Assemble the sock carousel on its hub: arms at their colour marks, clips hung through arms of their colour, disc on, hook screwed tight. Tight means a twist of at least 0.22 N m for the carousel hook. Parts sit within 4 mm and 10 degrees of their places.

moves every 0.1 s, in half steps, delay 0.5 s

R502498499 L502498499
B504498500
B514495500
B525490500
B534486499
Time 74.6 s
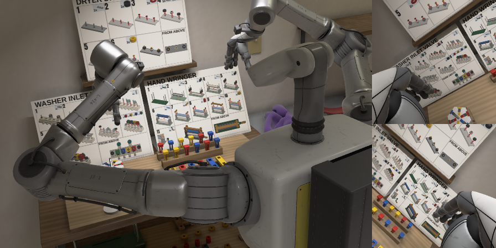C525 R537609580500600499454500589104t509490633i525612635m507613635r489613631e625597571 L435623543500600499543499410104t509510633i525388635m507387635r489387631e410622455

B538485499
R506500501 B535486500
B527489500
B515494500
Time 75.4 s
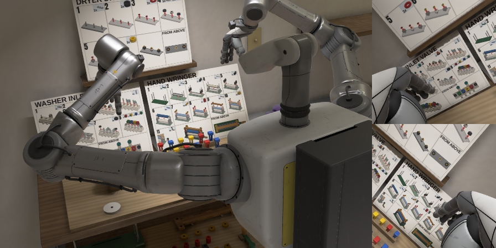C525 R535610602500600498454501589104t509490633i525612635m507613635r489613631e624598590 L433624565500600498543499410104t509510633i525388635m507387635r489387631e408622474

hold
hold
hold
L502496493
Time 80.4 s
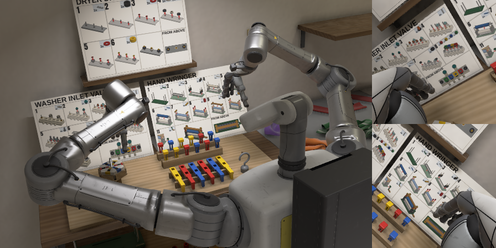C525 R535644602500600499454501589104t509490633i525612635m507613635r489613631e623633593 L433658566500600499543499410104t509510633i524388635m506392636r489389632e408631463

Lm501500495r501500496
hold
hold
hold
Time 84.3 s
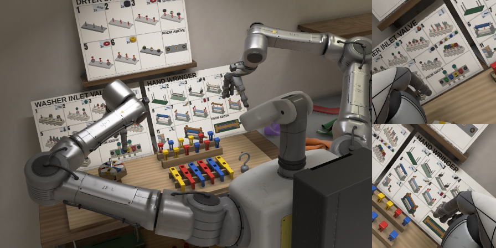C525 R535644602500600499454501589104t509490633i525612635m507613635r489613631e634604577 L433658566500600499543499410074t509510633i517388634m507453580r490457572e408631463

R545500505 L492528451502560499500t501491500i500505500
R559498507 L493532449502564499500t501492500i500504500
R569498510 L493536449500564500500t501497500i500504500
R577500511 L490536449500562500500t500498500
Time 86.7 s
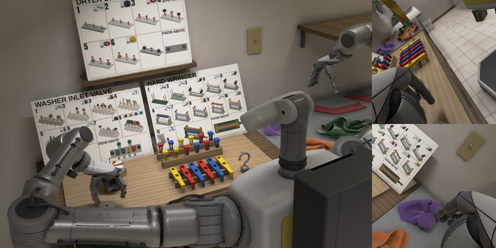C525 R620644616499600499454500589104t509490633i525612635m507613635r489613631e687630540 L426690529500600500407500463042t512489634i516409635m507453580r489457571e405642436

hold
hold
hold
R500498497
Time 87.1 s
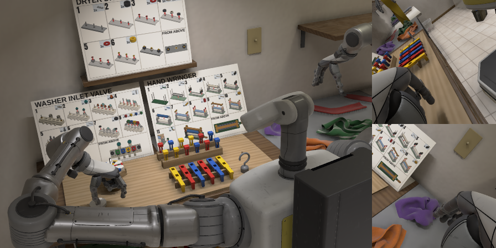C525 R623644616499600499454500589104t509490633i525612635m507613635r489613631e687636542 L426690529499600500407500463042t512489634i516409635m507453580r489457571e406642436

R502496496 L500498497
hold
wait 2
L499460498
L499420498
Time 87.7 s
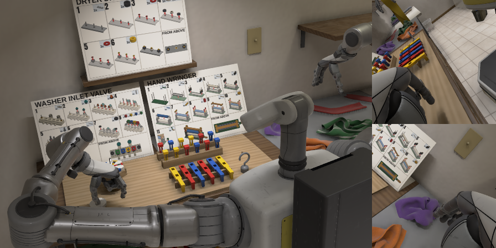C525 R623644616500600499454501589104t509490633i525612635m507613635r489613631e687636542 L426690529500600500407500463042t512489634i516409635m507453580r489457571e406642436

L502404499
L503406498
L502406499e504474518
L502404499
L502404496
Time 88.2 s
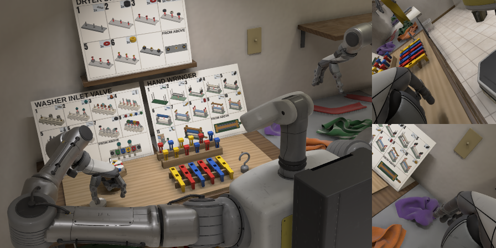C525 R623644616500600499454501589104t509490633i525612635m507613635r489613631e687636542 L425687529500600500407500463042t512489634i516409635m507453580r489457571e406641436

L501410494
L502446496
L500482497
L500498497
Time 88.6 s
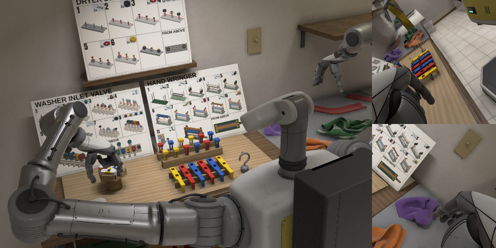C525 R623644616500600499454501589104t509490633i525612635m507613635r489613631e687636542 L426667529499600501407500463042t512489634i516409635m507453580r489457571e407636438

hold
L500496503
L491480525
L485464545
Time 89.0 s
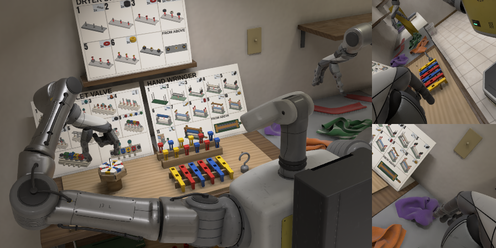C525 R623644616500600499454501589104t509490633i525612635m507613635r489613631e687636542 L426649529499600501407500463042t512489634i516409635m507453580r489457571e407632441

L490472536
R500500497
hold
hold
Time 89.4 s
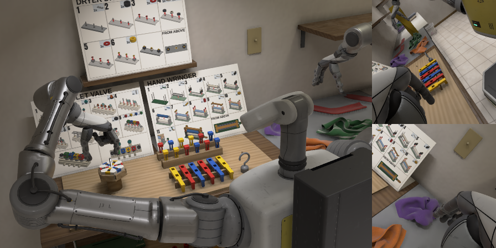C525 R623644616500600499454501589104t509490633i525612635m507613635r489613631e687636542 L426649529499600500407500463042t512489634i516409635m507453580r489457571e407632442

hold
hold
L500500500
L499500498
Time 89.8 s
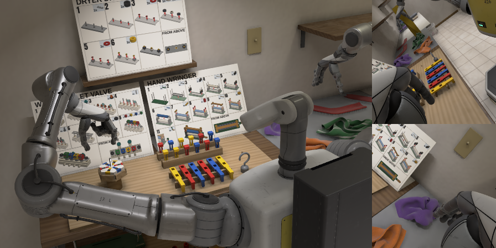C525 R623644616500600499454501589104t509490633i525612635m507613635r489613631e687636542 L424644536500600500407500463042t512489634i516409635m507453580r489457571e407632451

L499498498
hold
hold
hold
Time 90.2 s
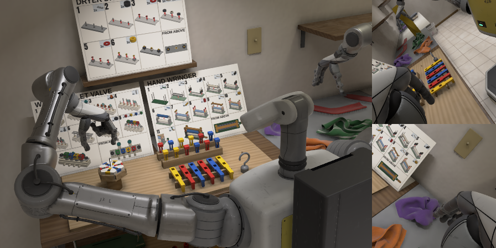C525 R623644616500600499454501589104t509490633i525612635m507613635r489613631e687636542 L424644535499600500407500463042t512489634i516409635m507453580r489457571e407632451

L494522499500510500500
L486548501500518500500
L481578505500526500500e494526515
R499498498 L479598506500532500500
L478604505500534500500
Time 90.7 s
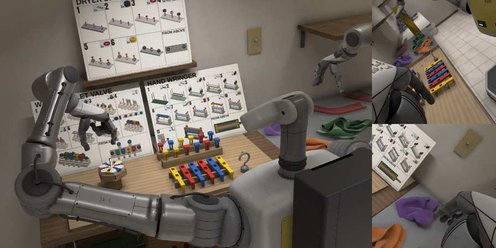C525 R623644616500600499454501589104t509490633i525612635m507613635r489613631e687636542 L424644536499600500407500463042t512489634i516409635m507453580r489457571e407632451

L477602503500534500500
L476604501501534502500
L476602501501534502500e497542528
L478582502500526500500
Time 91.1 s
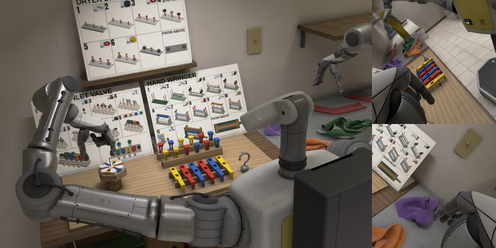C525 R623644616500600499454501589104t509490633i525612635m507613635r489613631e687636542 L421657537500600500403500478042t512489634i516409635m507453580r489457571e406635453

L486556501498518501500
L493528498500510503500
hold
L500498497
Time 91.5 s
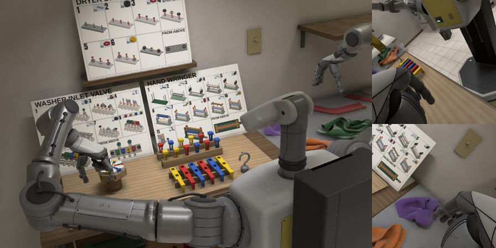C525 R623644616500600499454501589104t509490633i525612635m507613635r489613631e687636542 L416680538500600501400500503042t512489634i516409635m507453580r489457571e404646458

hold
L500502497
L499514496
L498528494
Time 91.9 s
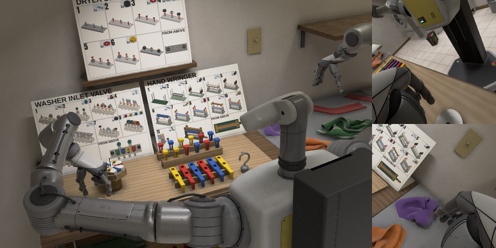C525 R623644616500600499454501589104t509490633i525612635m507613635r489613631e687636542 L413690538500600500401500515042t512489634i516409635m507453580r489457571e404651461

L499532493
L501526494
L499516496
L499508496
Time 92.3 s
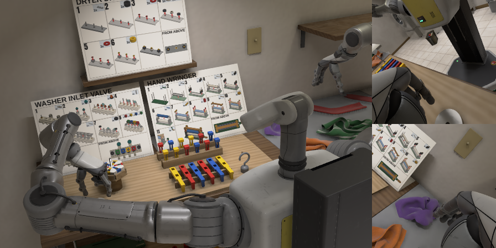C525 R623644616500600499454501589104t509490633i525612635m507613635r489613631e687636542 L413691538499600500401499515042t512489634i516409635m507453580r489457571e404651461

L499504496
hold
hold
hold
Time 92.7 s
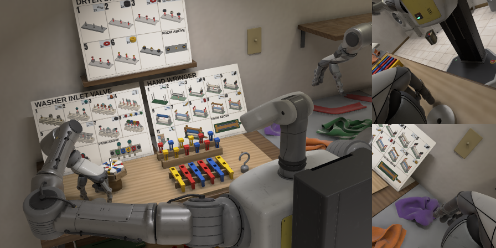C525 R623644616500600499454501589104t509490633i525612635m507613635r489613631e687636542 L413697537499600500401499515042t512489634i516409635m507453580r489457571e404654460

hold
L500498497
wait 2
Lt500501500i500502500
L502500499t500498500i500505500
Li500505500
Li500505500
L500500497t500498500i500505500
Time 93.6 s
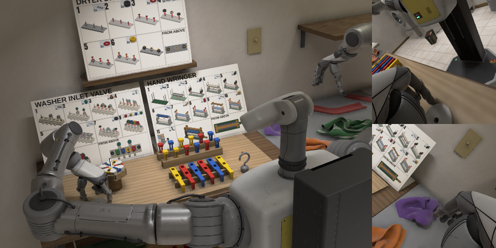C525 R623644616500600499454501589104t509490633i525612635m507613635r489613631e687636542 L412698537499600500401499515042t512489634i516409635m507453580r489457571e404654460

Li500505500
Lt500498500i500505500
Lt500498500i500505500
Lt500498500i500505500
Lt500498500i500506500
Lt500497500
Lt500501500i501501500
Lt500497499i501506499m500500499
Lt500492499i501510498m500500497r500499497
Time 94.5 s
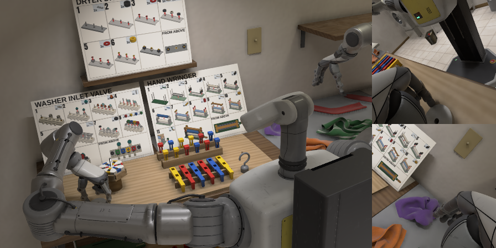C525 R623644616500600499454501589104t509490633i525612635m507613635r489613631e687636542 L413698537500600500401500515035t513485634i516416636m507453580r489457571e404654460

Lt500489499i501514498m500500496r500500497
L499500496t500489499i501512498r500500497
Lt500488499i501513499m500500497r500500497
Lt501488499m500500497r500500497
Lt501488498i502512498m500500497r500500497
Lt500488499m500500497r500499497
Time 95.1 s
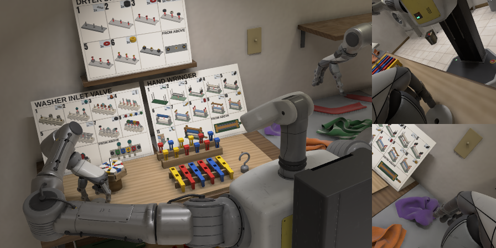C525 R623644616500600499454501589104t509490633i525612635m507613635r489613631e687636542 L413698537500600500401500515033t513484634i516418635m507453578r489456569e404654460

Lt500488499m500500497r500499497
Lt500488499m500500497r500499497
Lt500488498m500500497r500499498
Lt500488498m500499497r500499498
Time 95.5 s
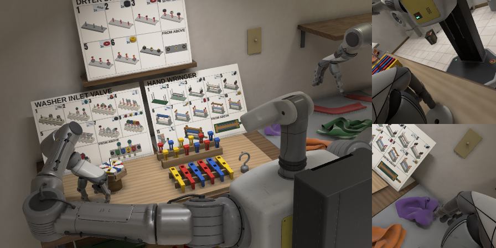C525 R623644616500600499454501589104t509490633i525612635m507613635r489613631e687636542 L413698537500600500401499515032t513484634i516419636m507452574r489456566e404654459

Lt500488498r500499499
Lt500488499r500499499
Lt500488499
L499498498t500488499
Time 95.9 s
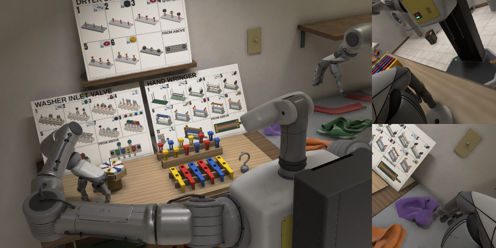C525 R623644616500600499454501589104t509490633i525612635m507613635r489613631e687636542 L413698537499600500401499515032t513484634i516419635m507452570r489455562e404654459

Lt500488499
Lt501488499
Lt501488498
L500498497t501488498
Lt501488499
Lt501488499
Lt501488499
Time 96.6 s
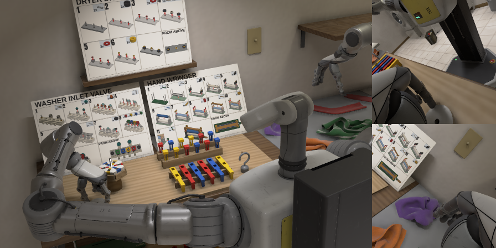C525 R623644616500600499454501589104t509490633i525612635m507613635r489613631e687636542 L412698537499600500401499515033t513484634i517419635m507451568r489454560e404654459

Lt501488499
L500494497t501488499
L499474496
L493456491
L468466472
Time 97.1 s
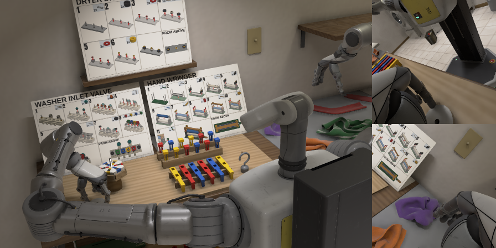C525 R623644616500600499454501589104t509490633i525612635m507613635r489613631e687636542 L412698537499600500401499515033t513484634i517419635m507451568r489454560e404654459

L447492455
L452516459
L469528474e498504491
L486524488
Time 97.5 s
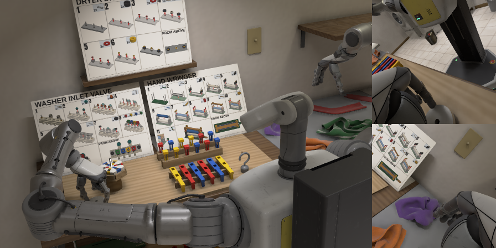C525 R623644616500600499454501589104t509490633i525612635m507613635r489613631e687636542 L412694536499600501401499515033t513484634i517419635m507451568r489454560e404653459

L496516495500500500500
L502508499
L500504500
hold
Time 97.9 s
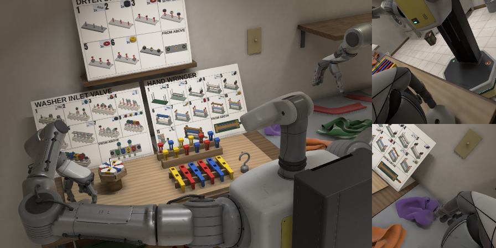C525 R623644616500600499454501589104t509490633i525612635m507613635r489613631e687636542 L403694529500600501401500515033t513484634i517419635m507451568r489454560e404652455

hold
hold
Lt501494499i500506499
Lt500501500i500501500
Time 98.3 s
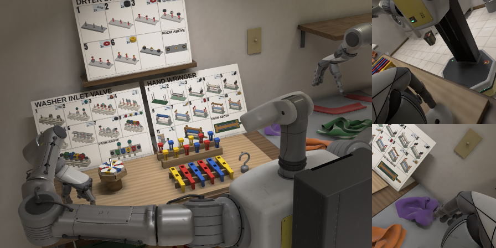C525 R623644616500600499454501589104t509490633i525612635m507613635r489613631e687636542 L402697528500600501401500515033t513484634i517419635m507451568r489454560e403653454

Li500499500
hold
Lt500501500i500499500
Li500499500
Lt499504500i500495500m500500501r500500501
Lt499504500i500492500m500501506r500502505
Lt500502500m500502508r500503507
Lm500501508r500502507
Lm500500506r500501506
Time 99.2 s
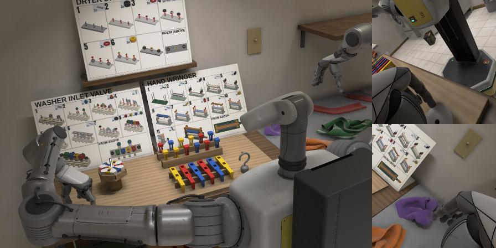C525 R623644616500600499454501589104t509490633i525612635m507613635r489613631e687636542 L402698529500600501401500515036t512487634i516418635m507451568r489454560e403653454

L502498496i500499500
Lm500500502
Lr500500501
L502484499m500500501
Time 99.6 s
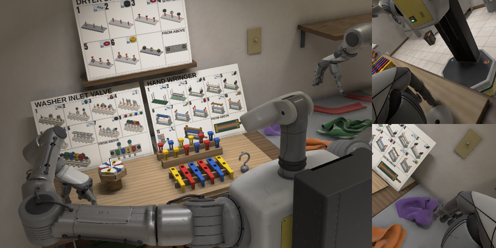C525 R623644616500600499454501589104t509490633i525612635m507613635r489613631e687636542 L402698529500600501401500515043t512490634i516410635m507453573r489456565e403653454

L502460499
L517438505
L542428515500496500500
L566430522500494500500t500499500i500504500
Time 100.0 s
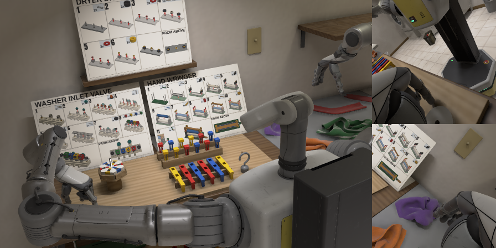C525 R623644616500600499454501589104t509490633i525612635m507613635r489613631e687636542 L402698528500600501401500515043t512490634i516409635m507453579r489457571e403653454

L580442524500492500500t501495500i500507500e503474513
L587452526500490500500t501492500i500510500e504474512
L592456530500488497500t502491500i500511500
L595460530500490497500t501492500i500511500
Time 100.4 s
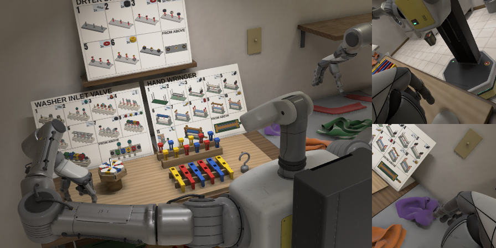C525 R623644616500600499454501589104t509490633i525612635m507613635r489613631e687636542 L403690529500600501401500515043t512490634i516409635m507453580r489457571e404650454

L593464528500490497500t501493500i500511500
L595466527502488499500t501493500i500505500
L599468529502488499500t501491500i500505500
L599470532502490499500t500499500e508484539
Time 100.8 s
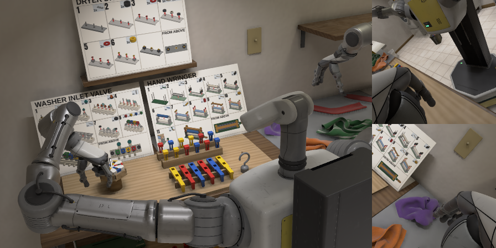C525 R623644616500600499454501589104t509490633i525612635m507613635r489613631e687636542 L419677534499600500400499509035t513485634i516416635m507453580r489457571e404644456

L596474531500490497500t501491498i502514497m500500498r500500498e511480543
L598478530502488496500t500499500i500501500m499500500r500500501
L600484531503488498500t500497501m500500501r500500501
L602486529502490499500t499501501i499496501m500500501
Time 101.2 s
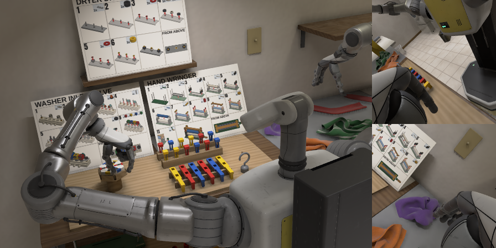C525 R623644616500600499454501589104t509490633i525612635m507613635r489613631e687636542 L439670541499600500400499501019t514476634i516429635m507453580r489457571e405642461

L602482532502490499500t501490497i501509497m500500498r500499498
L600484533502488499500t500498500i499499500m499500500r500500499e524482560
L600492533503488498500m500500501r500500501e527482560
L602500529503490498500r500500501e530484561
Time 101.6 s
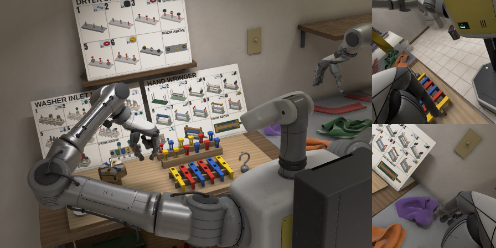C525 R623644616500600499454501589104t509490633i525612635m507613635r489613631e687636542 L460664548499600500400499493007t516468633i518438634m507453579r489457570e408638470

L605506527502490499500
L603512528502488499500
L599516529503488498500i500499500
L592528530503490498500e540496560
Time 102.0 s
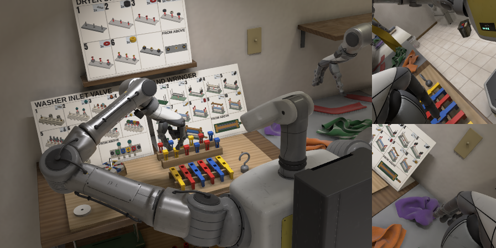C525 R623644616500600499454501589104t509490633i525612635m507613635r489613631e687636542 L482660555498600499401498485002t516464633i517438634m506453579r489456570e412634483

L583544529503490498500
L564566523502492499500
L537588514
L517588505503498498500
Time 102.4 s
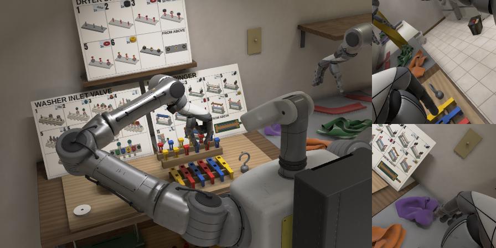C525 R623644616500600499454501589104t509490633i525612635m507613635r489613631e687636542 L504662561498600499403498477008t516467634i516433635m507453581r489456571e420631497

L506570498e496536508
L502542496
L500518497
hold
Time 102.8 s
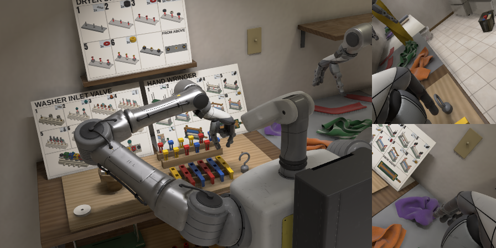C525 R623644616500600499454501589104t509490633i525612635m507613635r489613631e687636542 L522671567498600499405498470009t516467635i517432635m507453581r489456571e428632509

hold
hold
hold
hold
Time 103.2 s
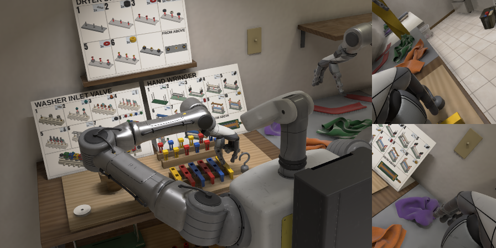C525 R623644616500600499454501589104t509490633i525612635m507613635r489613631e687636542 L524686568499600500405499469009t516467635i517432635m507453581r489456571e428639511

L498498497
hold
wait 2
L501512494
L502524493
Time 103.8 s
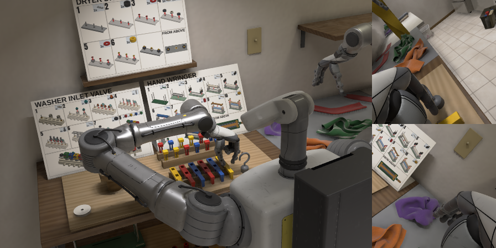C525 R623644616500600499454501589104t509490633i525612635m507613635r489613631e687636542 L524686568499600500405500469009t516467635i517432635m507453581r489456571e428639511

L501526494
L501520494
L499514496
L499508496
hold
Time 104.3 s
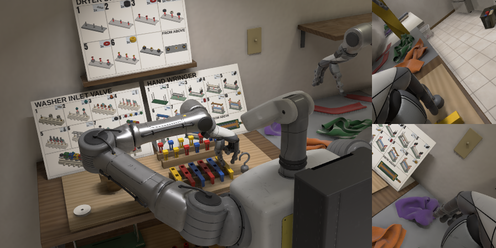C525 R623644616500600499454501589104t509490633i525612635m507613635r489613631e687636542 L524687568499600500405500469009t516467635i517432635m507453581r489456571e428640511

hold
Lt501497500i500501500
Lt501494500i500504500
hold
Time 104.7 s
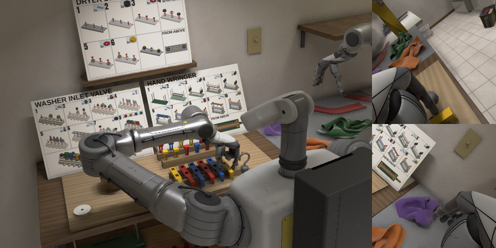C525 R623644616500600499454501589104t509490633i525612635m507613635r489613631e687636542 L524692568499600500405500469009t516467635i517432635m507453581r489456571e427643511

Lt501495500i500504500
Lt501495498i501505498m500500499
Lt502483494i503516494m500500497r500500498
Lt503473488i505526488m500500496r500500497
